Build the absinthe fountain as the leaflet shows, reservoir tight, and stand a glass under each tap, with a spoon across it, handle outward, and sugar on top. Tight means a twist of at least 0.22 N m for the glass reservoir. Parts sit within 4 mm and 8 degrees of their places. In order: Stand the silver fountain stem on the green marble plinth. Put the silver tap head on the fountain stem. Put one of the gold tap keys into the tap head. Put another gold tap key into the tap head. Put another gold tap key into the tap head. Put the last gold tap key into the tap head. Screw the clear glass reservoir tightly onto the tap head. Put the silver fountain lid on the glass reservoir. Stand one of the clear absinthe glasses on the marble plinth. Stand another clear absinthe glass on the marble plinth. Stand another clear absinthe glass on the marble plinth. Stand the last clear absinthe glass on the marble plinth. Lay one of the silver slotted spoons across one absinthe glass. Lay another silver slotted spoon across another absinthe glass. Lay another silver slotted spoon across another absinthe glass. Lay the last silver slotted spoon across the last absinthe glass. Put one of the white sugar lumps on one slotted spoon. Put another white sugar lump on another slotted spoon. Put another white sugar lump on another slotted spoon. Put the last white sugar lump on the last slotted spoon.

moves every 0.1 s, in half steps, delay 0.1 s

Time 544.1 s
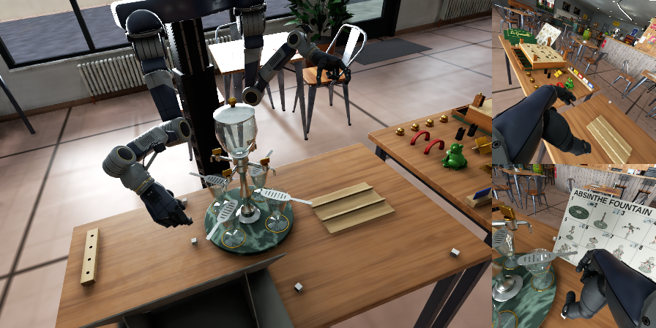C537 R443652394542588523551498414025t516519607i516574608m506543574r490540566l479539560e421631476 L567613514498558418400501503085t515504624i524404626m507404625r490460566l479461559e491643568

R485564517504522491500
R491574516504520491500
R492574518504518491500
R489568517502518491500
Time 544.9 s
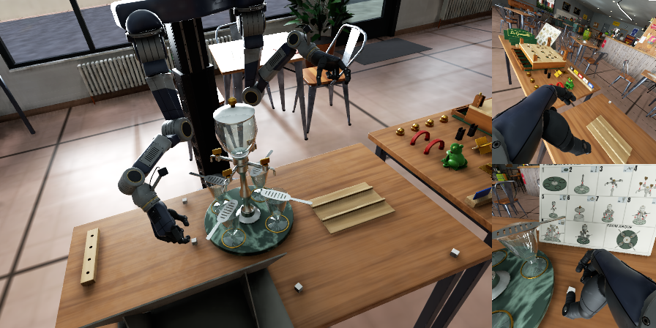C537 R438678399558580514525499403025t516519607i516575608m506543574r490540566l479539560e418639491 L567613514498558418400501503085t515504624i524404626m507404625r490460566l479461559e491643568

hold
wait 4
R500498500
hold
hold
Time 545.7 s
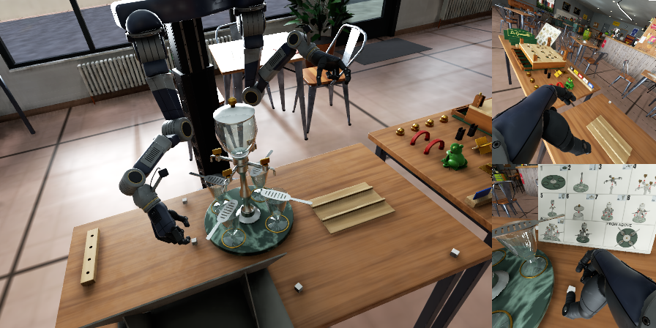C537 R438678399558580514524500403025t516519607i516575608m506543574r490540566l479539560e418639491 L567613514498557418400501503085t515504624i524404626m507404625r490460566l479461559e491643568

hold
Rt501500501i500501502
Rt501496508i498507510
Rt502486515i498519516
Rt500475516i499525514
Rt498474509i501519507
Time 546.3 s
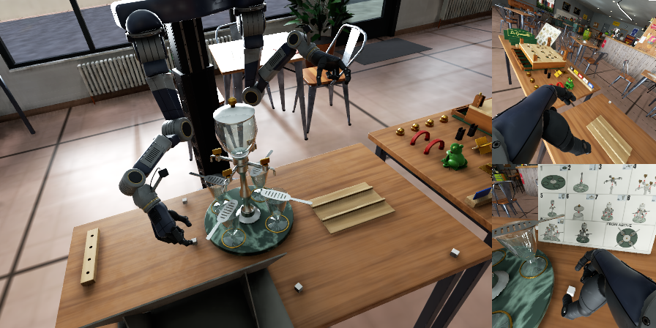C537 R438678399558580514524500403040t518511618i514589622m506543574r490540566l479539560e418639491 L567613514498558418400501503085t515504624i524404626m507404625r490460566l479461559e491643568

Rt499482502
Rt499492498i501504499
Rt499497499
hold
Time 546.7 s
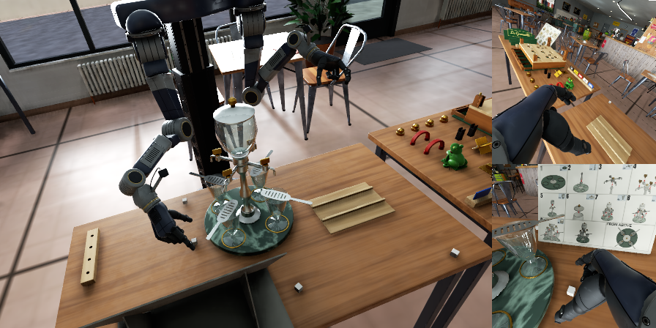C537 R438678399558580514524500403070t516489623i515603625m506543574r490540566l479539560e418639491 L567613514498557418400501503085t515504624i524404626m507404625r490460566l479461559e491643568

hold
hold
R500506502t500508501i500497501
R498516502t500512501i500489501
R499520504t500514501i500489501
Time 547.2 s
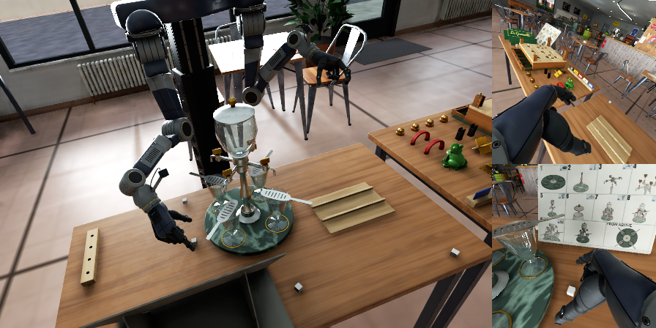C537 R438679399558580514524500403071t515488623i515605624m506543574r490540566l479539560e418639491 L567613514498557418400501503085t515504624i524404626m507404625r490460566l479461559e491643568

R498520502t500513500i500487500
R500520502t500513500i500488500
R499518504t500513500i500487500
R499518504t500514500i500487500
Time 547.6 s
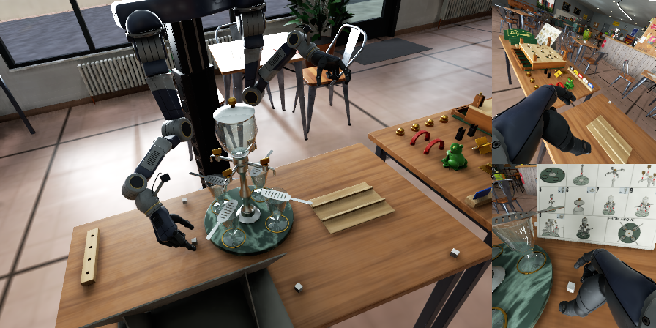C537 R438684399558580514524500403045t515506624i515589625m506543574r490540566l479539560e418639491 L567613514498558418400501503085t515504624i524404626m507404625r490460566l479461559e491643568

R498518502t500512500i500488500
R500510502t500509500i500489500
Rt500499500i500498500l500500499
Rt500504499i500494499m500500497r500500497l500500498
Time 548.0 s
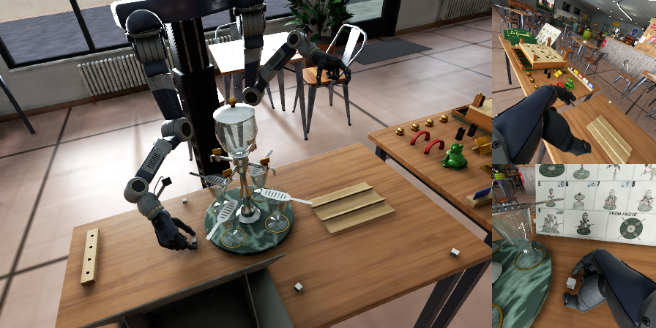C537 R438687400558580514524500403022t515521624i515573625m506543574r490540566l479539560e418639491 L567613514498558418400501503085t515504624i524404626m507404625r490460566l479461559e491643568

Rt500503500i500498500m500500501r499500500l500499500
Rt500503500i500496500m499500500r499500500l501500500
Ri500500501m500500502r500500502l500500501
Rt500502500i500497500r500500501
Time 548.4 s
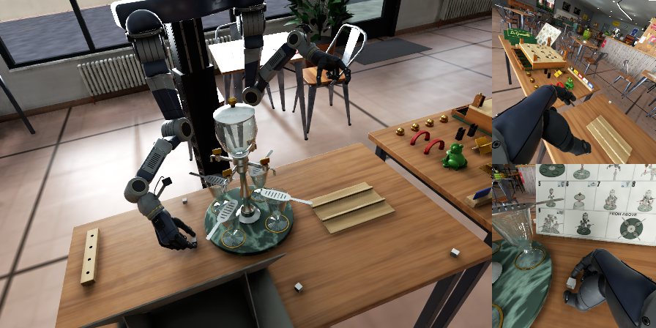C537 R438687400558580514524500403018t515524624i515569625m507543573r490540565l478539559e418639492 L567613514498557418400501503085t515504624i524404626m507404625r490460566l479461559e491643568

R498500500t500499500i499500500
R496502501t500501500
hold
hold
hold
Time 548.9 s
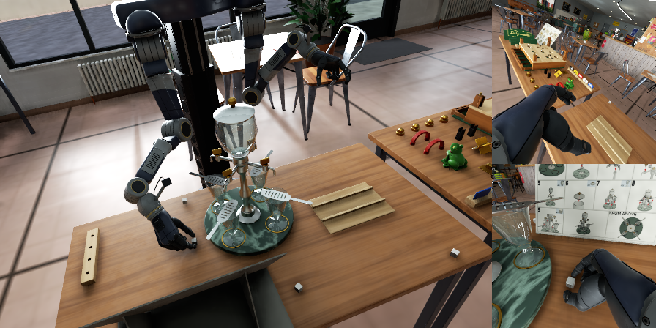C537 R437688400558580514524500403017t515525624i515569625m507543574r490540566l478539560e418639491 L567613514498558418400501503085t515504624i524404626m507404625r490460566l479461559e491643568

Rt500504500i501495500
hold
Rt500504500i500495500
Rt500504500i500495500
Rt500504500i500495500
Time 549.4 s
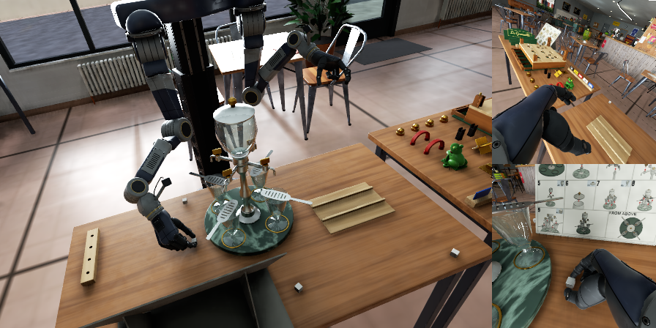C537 R437688400558580514524500403010t515529624i515564626m507543574r490540566l478539560e418639491 L567613514498558418400501503085t515504624i524404626m507404625r490460566l479461559e491643568

Ri501494500
Rt500504500i501494500
Rt500501500i500498500
Rt500505499i500495498m500500499r500500499l501500499
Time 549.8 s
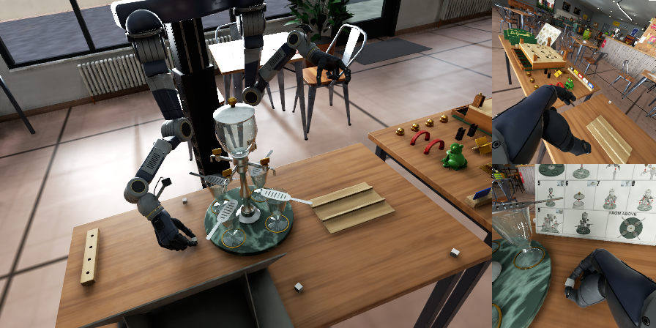C537 R437688400558580514524500403005t515531625i516559626m507543574r490540566l478539560e418639491 L567613514498557418400501503085t515504624i524404626m507404625r490460566l479461559e491643568

Rt500507498i501493497m500500497r500500497l501500497
Rt500509497i501491497
Ri501492498m500500497r500500497
Rm500500497r500500497l501500498
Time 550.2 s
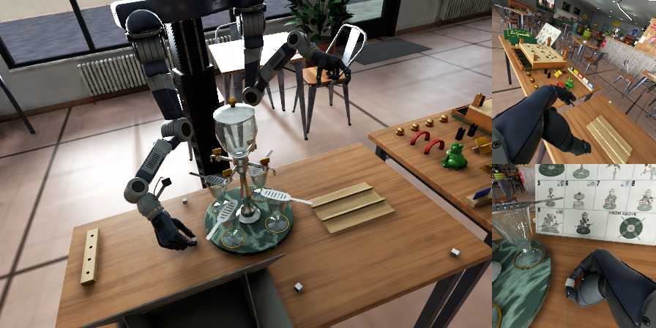C537 R437688400558580514524500403004t515532624i516559625m507544572r490540564l479539557e418639491 L567613514498558418400501503085t515504624i524404626m507404625r490460566l479461559e491643568

Rm500500497l501500498
Rt501508498m500500497r500500497l500500498
Rm500500497r500500497l500500498
hold
R500494500m500500497r500501498l500501498
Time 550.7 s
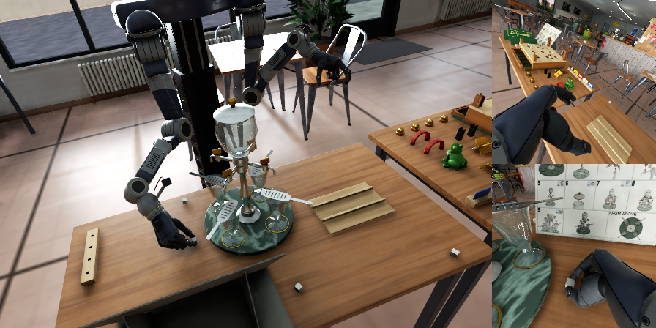C537 R437688400558580514524500403004t515532624i516559626m507544568r490540560l479539554e418639491 L567613514498557418400501503085t515504624i524404626m507404625r490460566l479461559e491643568

R500484502
R500476502
R498476502m500501499r500502499l500501499
R498482500
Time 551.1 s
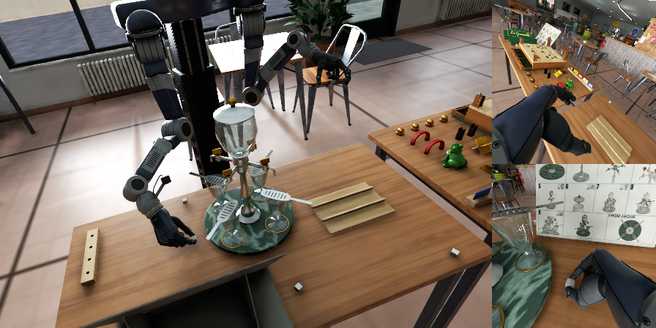C537 R438685400558580514524499403004t515532624i516559626m507544565r490541558l478540553e418639492 L567613514498558418400501503085t515504624i524404626m507404625r490460566l479461559e491643568

hold
hold
hold
R500486500
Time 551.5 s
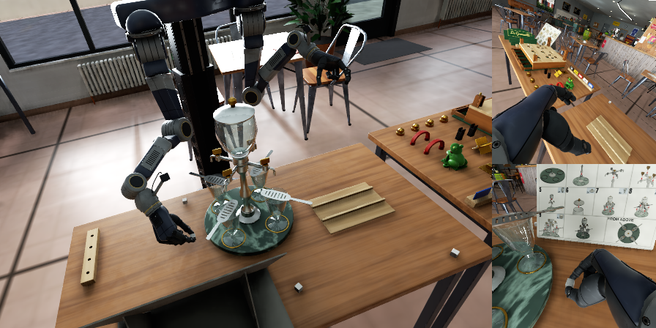C537 R437683400558580514524500403005t515532624i516559626m507545565r490542557l478541552e418639492 L567613514498558418400501503085t515504624i524404626m507404625r490460566l479461559e491643568

R502470500500498500500
R507448496500496500500
R511428496500494500500
R513416495500494500500
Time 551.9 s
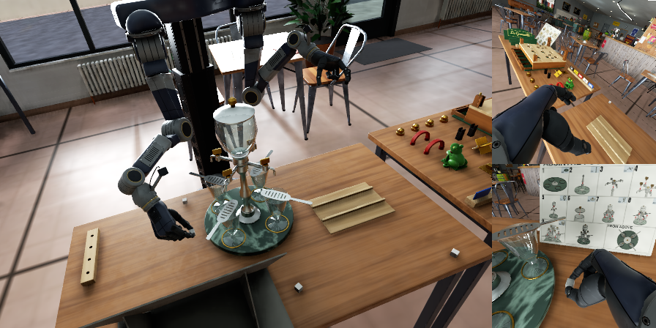C537 R438675399558580515526500403005t515532624i516559626m507545565r490542557l478541552e418639491 L567613514498557418400501503085t515504624i524404626m507404625r490460566l479461559e491643568

R517416494500494500500
R529420492
R541428491t502508498
R552440493500498498500
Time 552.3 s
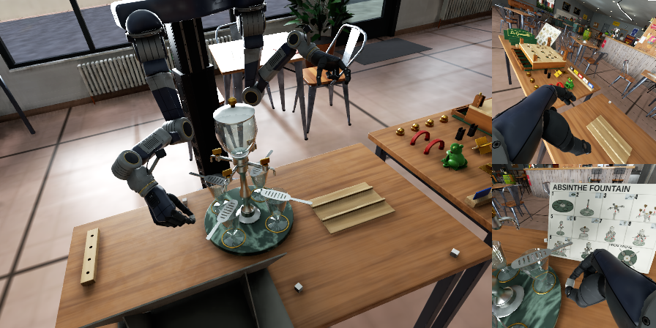C537 R444657397557580517529499404004t515532624i516559626m507545565r490542557l478541552e420637486 L567613514498557418400501503085t515504624i524404626m507404625r490460566l479461559e491643568

R561452497
R564470501e526492497
R562482505
R559494510
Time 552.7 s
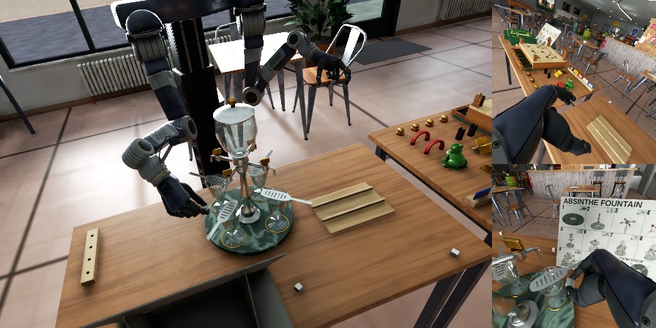C537 R457649396557580517530499405005t516532624i516559626m507545565r490542557l478541552e425635484 L567613514498558418400501503085t515504624i524404626m507404625r490460566l479461559e491643568

R553502511
R541504510
R526500505
R511498502
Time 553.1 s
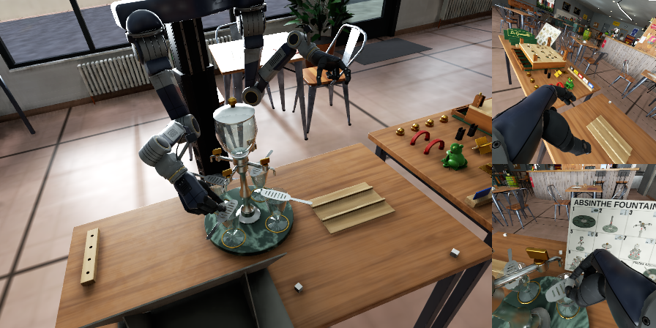C537 R467649398557580517530499405004t516532624i516559626m507545565r490542557l478541552e427635486 L567613514498557418400501503085t515504624i524404626m507404625r490460566l479461559e491643568

hold
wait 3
R498500502
R497500503
hold
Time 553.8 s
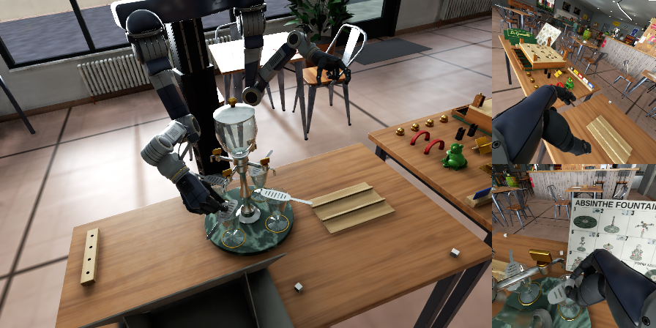C537 R468649398558580517530499405004t516532624i516559626m507545565r490542557l478541552e428635486 L567613514498557418400501503085t515504624i524404626m507404625r490460566l479461559e491643568

hold
hold
R500500502500498500500
R502500502
R506502501500496500500
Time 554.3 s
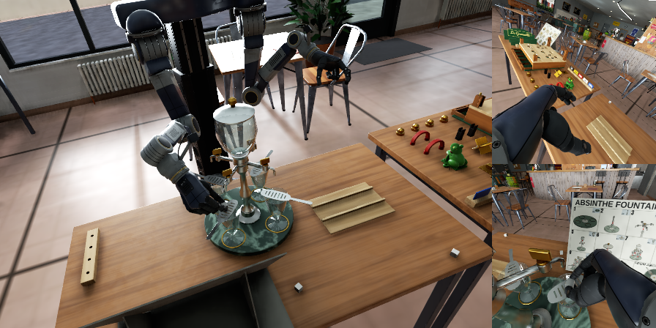C537 R468649398557580518530499405004t516532624i516559626m507545565r490542557l478541552e428635486 L567613514498557418400501503085t515504624i524404626m507404625r490460566l479461559e491643568

R507506503500494500500
R505508503500494500500
R503508503
R502504502
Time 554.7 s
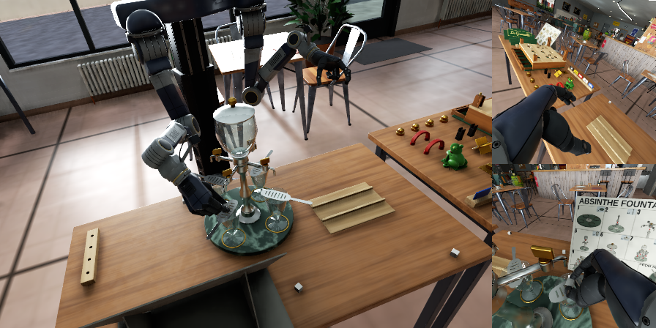C537 R469651398557580520534499406004t516532624i516559626m507545565r490542557l478541552e428635486 L567613514498557418400501503085t515504624i524404626m507404625r490460566l479461559e491643568

R500502502
Rt500507498i501491497
R498500502
hold
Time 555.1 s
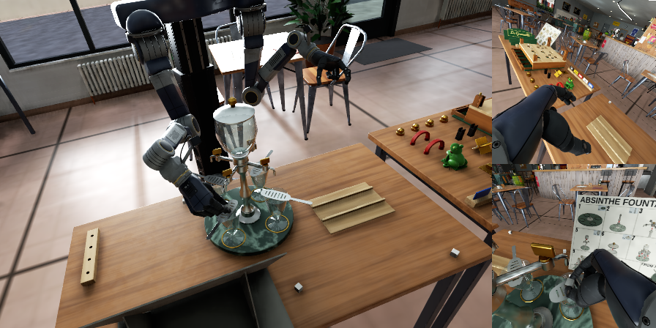C537 R470651398557580520534499406005t516532624i516559626m507545565r490542557l478541552e428635486 L567613514498557418400501503085t515504624i524404626m507404625r490460566l479461559e491643568

hold
Rt501506499i501494498
Rt500502500i500498500
Rt500499500i500501500
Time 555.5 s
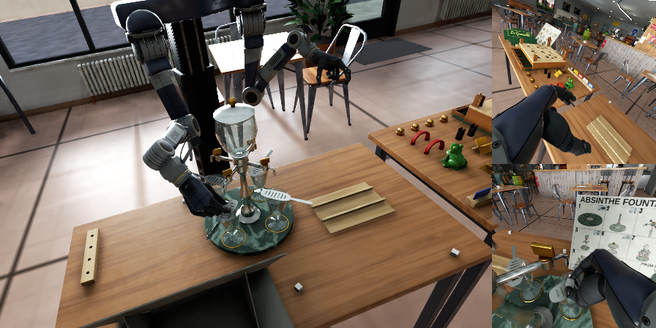C537 R470651398557580520534499406005t515532624i516558626m507545565r490542557l478541552e428635486 L567613514498557418400501503085t515504624i524404626m507404625r490460566l479461559e491643568

Rt500498500i500502500
Rt500497500i500503500
Rt500496500i499504500
Rt500494500i499508500m500500502r500499504l500500502
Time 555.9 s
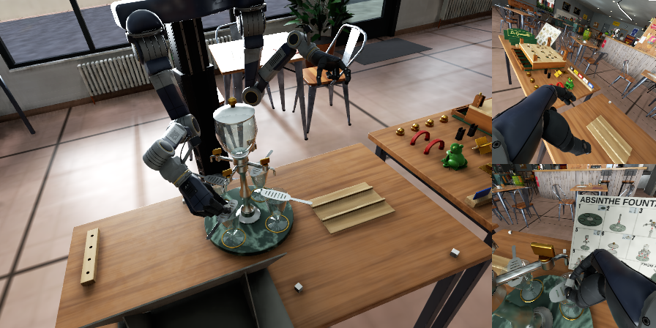C537 R470651398557580520534499406008t515529624i516560626m507545565r490542557l478541552e428635486 L567613514498557418400501503085t515504624i524404626m507404625r490460566l479461559e491643568

Rt500497500m500497505l500499503
Rm500498505
Rm499500503r500500502l501497504
Rm499500502r500500502l501498503
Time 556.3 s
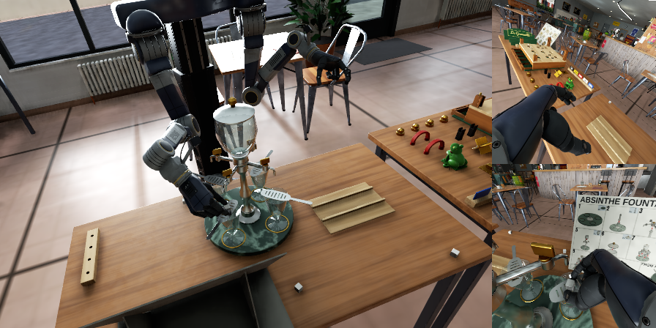C537 R470651398557580520534499406015t515525624i515568626m507543569r490541561l478540555e428635486 L567613514498557418400501503085t515504624i524404626m507404625r490460566l479461559e491643568

Rm500500502l501499503
Rm500500502r500500502
Rm500500502r500500502
Rm500500502l500500501
Rm500500502r500500502l500500501
Rr500499501
Rm500501502r500499501
R496494501
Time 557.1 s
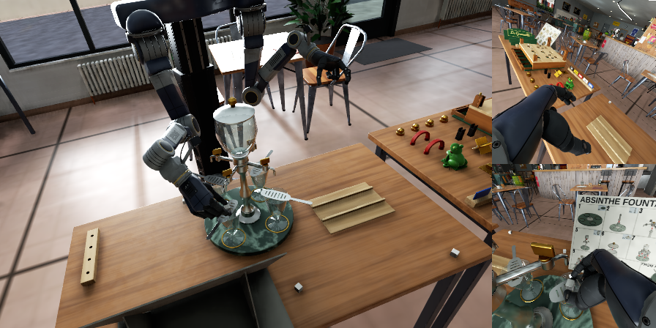C537 R470651398557580520534499406016t515525624i515569626m506543573r490541565l479539559e428635486 L567613514498557418400501503085t515504624i524404626m507404625r490460566l479461559e491643568

R489488498
R479480496
R469476496
R453478500
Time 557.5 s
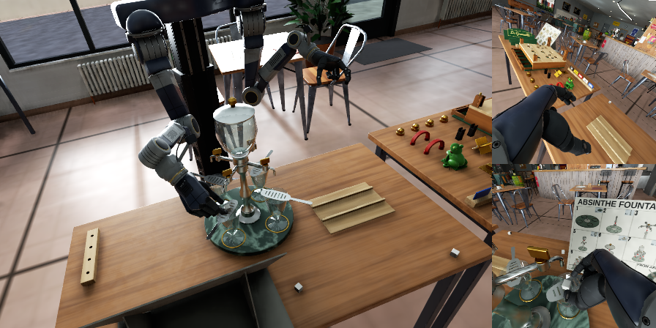C537 R467649398557580520534499406016t515525624i515569626m507544574r490540566l479539559e427634485 L567613514498557418400501503085t515504624i524404626m507404625r490460566l479461559e491643568

R440482505
R431488511
R424492516
R420498525
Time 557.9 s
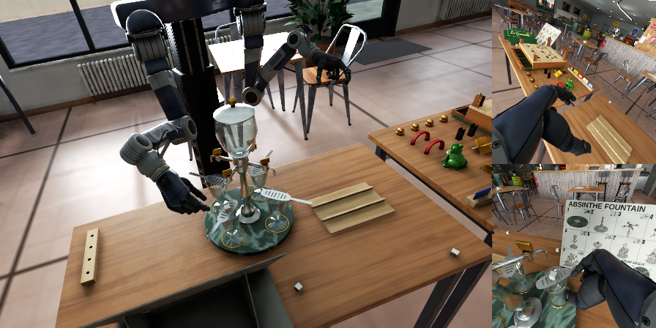C537 R453645399557580520534499406016t515525624i515569626m507544574r490540566l479539559e425634483 L567613514498557418400501503085t515504624i524404626m507404625r490460566l479461559e491643568

R419504534500500500500
R422508539500502500500
R426510545
R428514546500502500500
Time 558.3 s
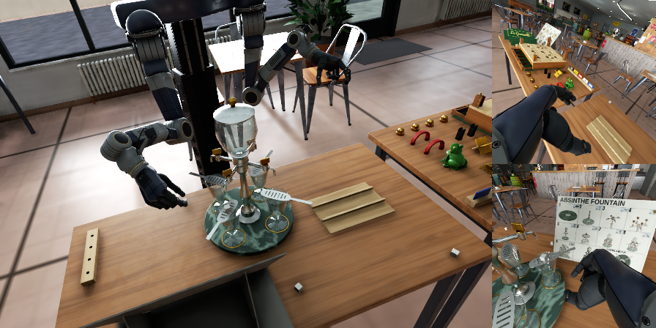C537 R436647406557580519533499406016t515525624i515569626m507544574r490540566l479539559e420637486 L567613514498557418400501503085t515504624i524404626m507404625r490460566l479461559e491643568

R432518547500502500500
R439522550502502500500
R446528554502502500500
R460536560500502500500
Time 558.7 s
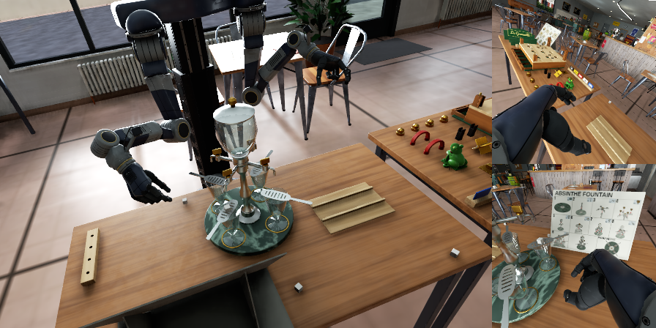C537 R422651416557580518531499405016t515525624i515569626m507544574r490540566l479539559e415640493 L567613514498557418400501503085t515504624i524404626m507404625r490460566l479461559e491643568

R473542563
R483550565
R489554566
R497556562
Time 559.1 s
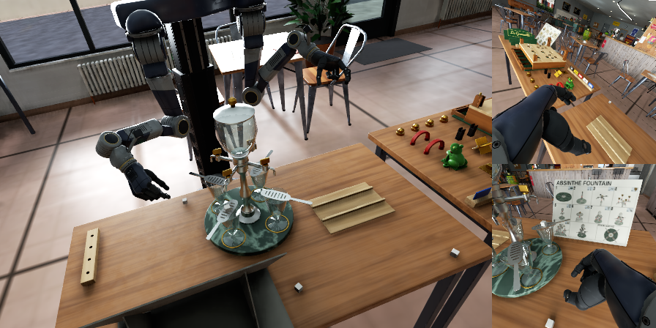C537 R417660428557580517530499405016t515525624i515569626m507544574r490540566l479539559e412643508 L567613514498557418400501503085t515504624i524404626m507404625r490460566l479461559e491643568

R502556559
R510556555
R516554548
R515542534
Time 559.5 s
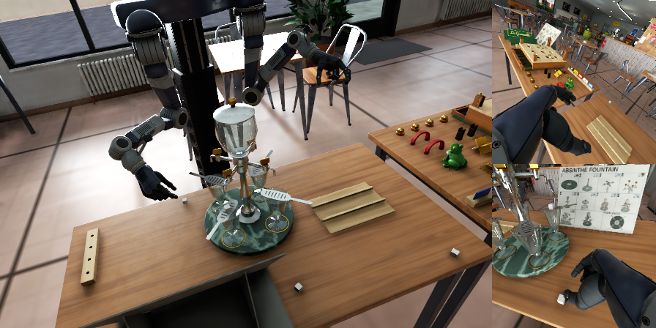C537 R418673442557580518530499405016t515525624i515569626m507544574r490540566l479539559e407642526 L567613514498557418400501503085t515504624i524404626m507404625r490460566l479461559e491643568

R511528522
R504514511
hold
R500498502
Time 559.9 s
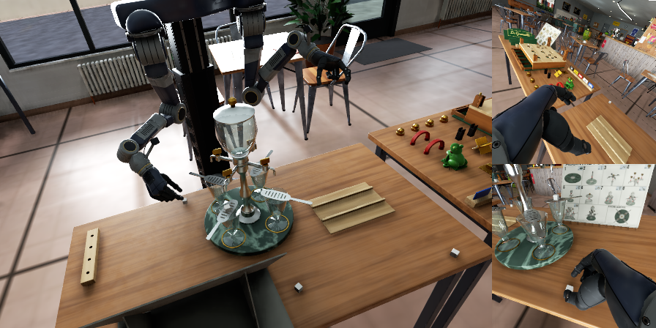C537 R420679446557580518530499405016t515525624i515569626m507544574r490540566l479539559e404641534 L567613514498557418400501503085t515504624i524404626m507404625r490460566l479461559e491643568

hold
R498500502
R498508502
R500516502
R503518503
R501518504
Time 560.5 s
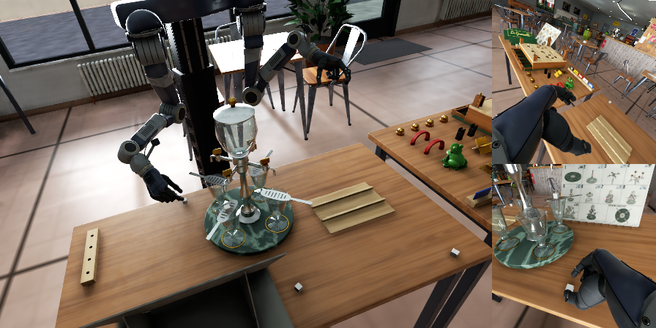C537 R420681446557580518530499405016t515525624i515569626m507544574r490540566l479539559e404640534 L567613514498557418400501503085t515504624i524404626m507404625r490460566l479461559e491643568

R501520504
R502520502
R502518502
R501516504
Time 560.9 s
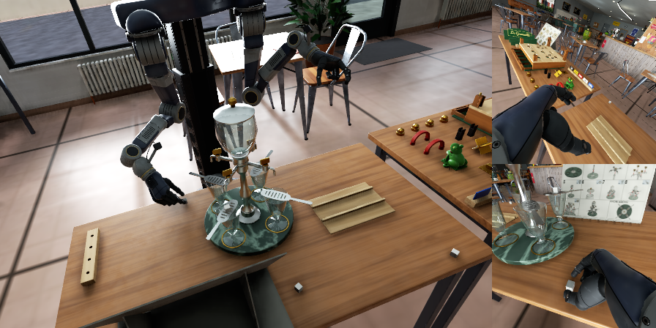C537 R421685447557580518530499405016t515525624i515569626m507544574r490540566l479539559e404640535 L567613514498557418400501503085t515504624i524404626m507404625r490460566l479461559e491643568

R501510504
hold
R498500500
hold
